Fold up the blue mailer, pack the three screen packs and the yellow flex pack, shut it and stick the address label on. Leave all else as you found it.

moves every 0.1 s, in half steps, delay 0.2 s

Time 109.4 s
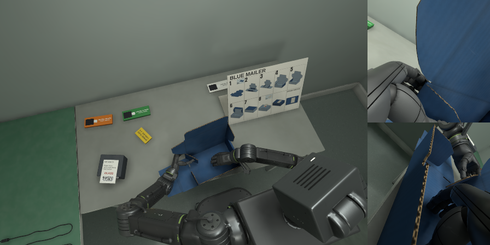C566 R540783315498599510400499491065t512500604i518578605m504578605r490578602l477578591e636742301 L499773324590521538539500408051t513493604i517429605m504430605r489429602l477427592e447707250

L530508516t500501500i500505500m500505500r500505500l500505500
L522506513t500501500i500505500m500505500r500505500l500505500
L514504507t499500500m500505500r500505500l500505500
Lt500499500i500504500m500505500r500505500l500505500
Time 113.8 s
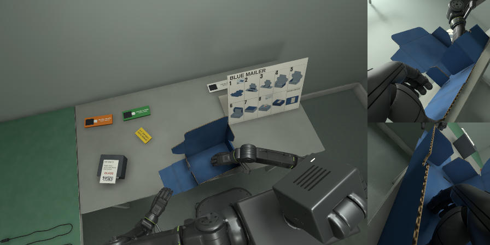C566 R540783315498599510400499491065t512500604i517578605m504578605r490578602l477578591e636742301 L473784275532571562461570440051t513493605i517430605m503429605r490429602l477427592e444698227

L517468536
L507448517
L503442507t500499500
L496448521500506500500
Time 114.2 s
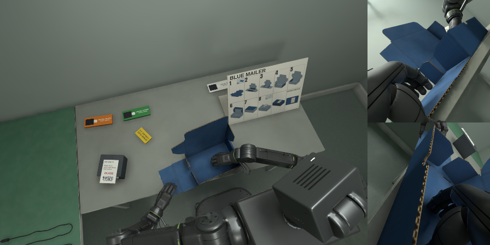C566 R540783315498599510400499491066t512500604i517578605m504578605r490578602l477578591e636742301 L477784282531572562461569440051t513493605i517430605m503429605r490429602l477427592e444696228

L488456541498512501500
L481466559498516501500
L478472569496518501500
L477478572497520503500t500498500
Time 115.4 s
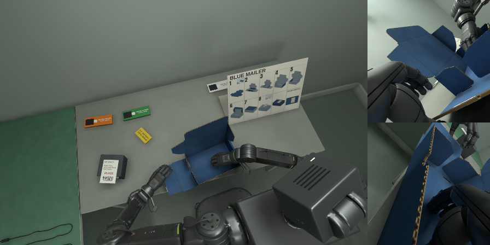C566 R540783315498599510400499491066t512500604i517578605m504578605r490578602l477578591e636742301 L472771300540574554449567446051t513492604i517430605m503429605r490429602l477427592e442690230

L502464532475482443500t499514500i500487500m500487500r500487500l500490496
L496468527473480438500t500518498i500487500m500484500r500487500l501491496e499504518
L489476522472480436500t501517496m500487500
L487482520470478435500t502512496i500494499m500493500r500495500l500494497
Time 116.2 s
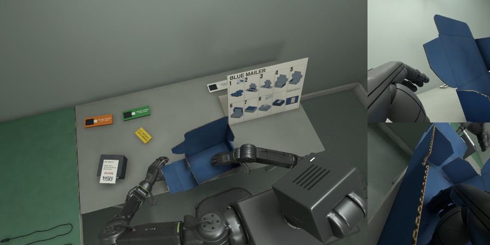C566 R540783315498599510400499491066t512500604i517578605m504578605r490578602l477578591e636742301 L470764307571554544506559419081t513519599i518413605m503410605r489410602l477415587e441692234

L502514527438482436500t497493503
L509516527433484441500t501493503
L514516525430488444500t500493502
L522516523429490447500t505494502e497488529
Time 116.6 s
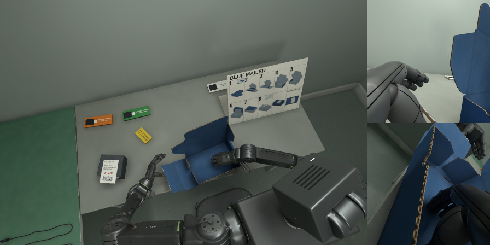C566 R540783315498599510400499491066t512500604i517578605m504578605r490578602l477578591e636742301 L470766311583541537528527408081t511515601i518413605m503410605r489410602l477415587e441693237

L542506524434494453500t502494502
L562496527439498462500t503495502
L582486527451506474500t503495501e497484525
L592482526466514486500t505496501
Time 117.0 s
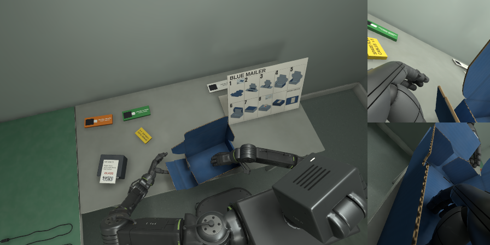C566 R540783315498599510400499491066t512499604i517578605m504578605r490578602l477578591e636742301 L476767315593526527533476409081t512509603i517413605m503410605r489410602l477415587e441690242

L595484522480520493500t503497500
L590488516488524498500t502499500
L566494508494520500500t501501499
L538496504
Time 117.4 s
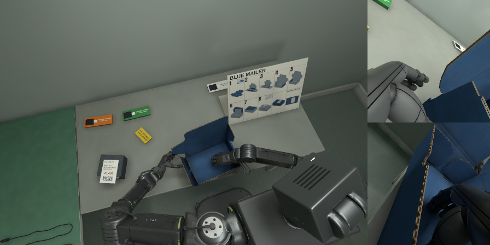C566 R540783315498599510400499491066t512499604i517578605m504578605r490578602l477578591e636742301 L490765318596523516524460411081t516505604i518413605m503410605r489410602l477414587e441689247

hold
hold
Lt500501500
hold
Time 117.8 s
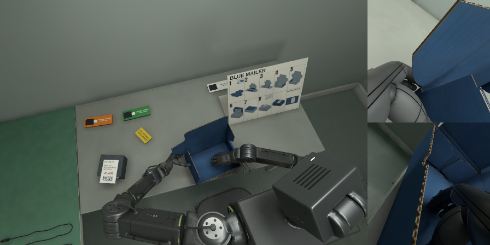C566 R540783315498599510400499491066t512499604i518578605m504578605r490578602l477578591e636742301 L496764318597523508517459411081t516506603i518413605m503410605r489410602l477414587e441689250

hold
hold
Lt499500500
hold
hold
hold
hold
Lt499500500
hold
hold
Lt498500500
hold
hold
Lt499499500
hold
hold
hold
hold
hold
hold
hold
hold
hold
hold
Lt499500500
hold
hold
hold
Lt499499500
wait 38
L504500500
L519502505501500502500
L534504510504498505500
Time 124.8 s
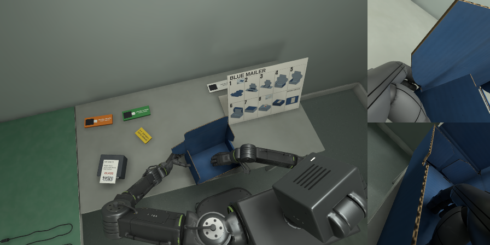C566 R540783315498599510400499491066t512499604i518578605m504578605r490578602l477578591e636742301 L496764318597523508517459411081t513507603i518413605m503410605r489410602l477413586e441689250

L542512513519490514500
L541518512531482524500
L529520503537474533500t500499500
L517516495533468539500e524574404
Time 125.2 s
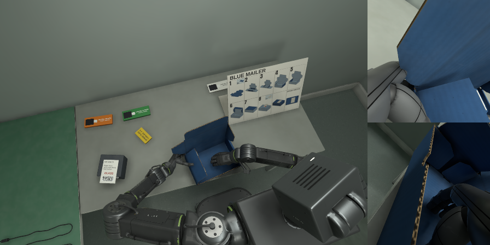C566 R540783315498599510400499491066t513499604i517577605m504578605r490578602l477578591e636741301 L500766320595527514523467408081t515507603i518413605m503410605r489410602l477413586e442694247

L504510490522464539500t497499500e528562403
L497504486511460532500t496499500e524542419
L491500484504458526500t495499500i500499500e516522444
L490500480499450524500e507508469
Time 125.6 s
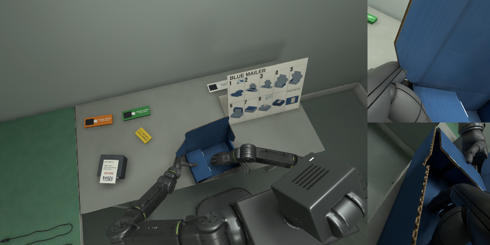C566 R540783315498599510400499491066t512499604i517578605m504578605r490578602l477578591e637742301 L501768320582541539547488413081t516508602i517412605m503410605r489410602l477413586e446704233

L487502477494442528500t495499500e505508485
L488502475488436530500t495499500i500499500e507516497
L490502474483434533500t495498500
L493500473478434532500t494498500
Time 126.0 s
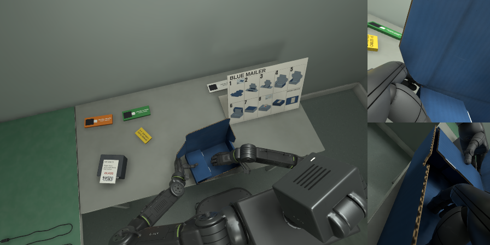C566 R540783315498599510400499491066t512499604i517578605m504578605r490578602l477578591e636742301 L499767318564551558570493429081t516508602i517410604m503410605r489410602l477413586e447705229

L496500474476436531500
L497500477475442529500t494498500e544572513
L502500484479452523500e556582495
L506500489481460518500t494498500i500499500e595606447
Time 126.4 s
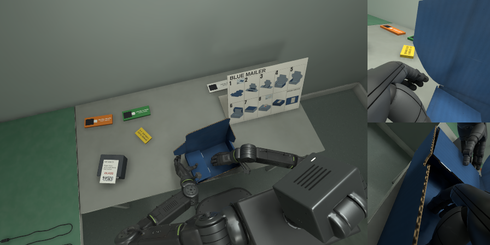C566 R540783315498599510400499491066t512500604i516578605m504578605r490578602l477578591e636742301 L496767314528568568592501462081t515508603i517411604m503410605r489410602l477413586e451713231

L503502490483466516500t494498500e633618412
L495504487486474512500e623594414
L488506487491482510500
hold
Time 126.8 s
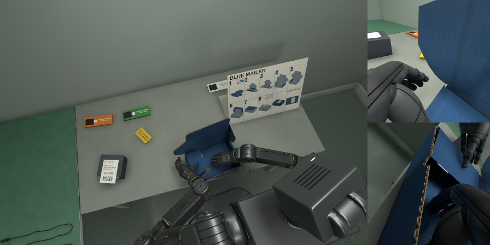C566 R540783315498599510400499491065t512500604i516578605m504578605r490578602l477578591e636742301 L497767313511575565597505477081t514507603i517411604m503410605r489410602l477413586e467729221

hold
hold
Lt494498500
Lt493497500
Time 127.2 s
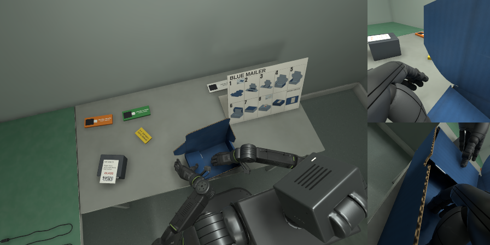C566 R540783315498599510400499491065t512500604i516578605m504578605r490578602l477578591e636742301 L496767312508576565598506480081t514508603i517411604m503410605r489410602l477413586e472732218

hold
hold
hold
hold
Lt493497500
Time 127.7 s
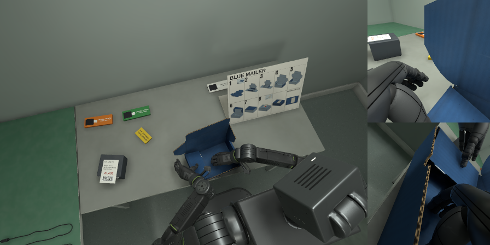C566 R540783315498599510400499491065t512500604i516578605m504578605r490578602l477578591e636742301 L496767312508576565598506480081t514508603i517411604m503410605r489410602l477413586e472732218

hold
Lt492497500
hold
hold
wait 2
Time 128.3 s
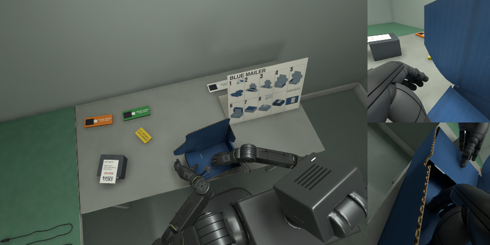C566 R540783315498599510400499491065t512500604i516578605m504578605r490578602l477578591e636742301 L496767312508576565598506480081t513508603i517411604m503410605r489410602l477413586e472732218

hold
hold
hold
hold
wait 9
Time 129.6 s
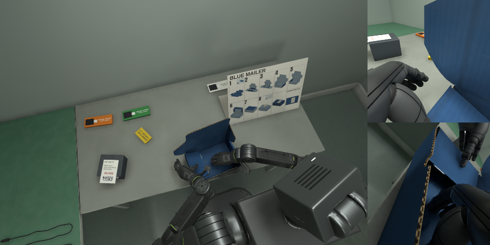C566 R540783315498599510400499491065t512500604i516578605m504578605r490578602l477578591e636742301 L496767312508576565598506480081t513508603i517411604m503410605r489410602l477413586e472732218

hold
hold
hold
hold
hold
hold
hold
hold
hold
Lt494498500
hold
hold
hold
hold
hold
hold
hold
hold
hold
hold
hold
hold
hold
hold
Lt495498500
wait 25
Lt496498500
hold
hold
L500502500
hold
hold
hold
L506504500494490502500t498488502i500508501m500505500r500505500l500504502e570536476
L512508497488478503500t499489502e642564461
L514512492482470503500i500507501r500505500l500504502e699574459
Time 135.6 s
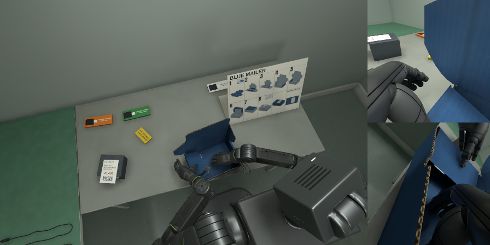C566 R540783315498599510400499491065t512500604i516578605m504578605r490578602l477578591e636742301 L496767312508576564598506481081t513507603i517412605m503411605r489411602l477414587e474733217

L513516488480466504500i500505500m500505500r500505500l500505502e709560474
L510520487482470503500t499495500i500505500m500505500r500505500l500505502e670536488
L508520488488478503500i500505500r500505500l499505502e619518496
L506518489494482502500t497503500i500505500m500505500r500505500l499505501e578506497
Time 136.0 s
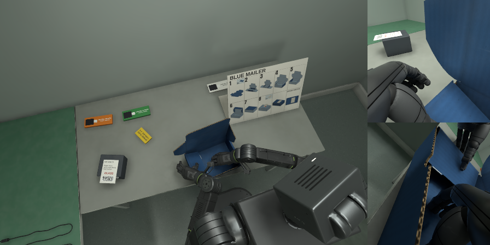C566 R540783315498599510400499491065t512500604i516578605m504578605r490578602l477578591e636742301 L498769311497582557600506496066t515498605i517422605m503418605r490418602l478424591e504744212

L504518490499486503500i500505500m500505500r500505500l499504500e558502494
L503516492t496503500i500505500m500505500r500505500l500503500e545498495
L503518492i500505500m500505500r500505500l500500499e538498491
L504518494t496500500i500505500m500505500r500505500l500498498e533496491
